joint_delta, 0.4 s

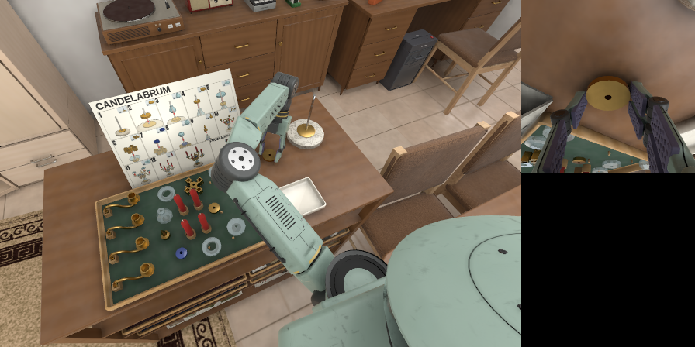R joints -31 109 101 80 68 105 -4, 743 -27 26, -28 25 -93, -67 -74 0, 53. Torso joints 615. Base. Camera 211 206 763, 52 -19 -83, -32 -95 2

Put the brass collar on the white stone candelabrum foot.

R500515488490489518506494
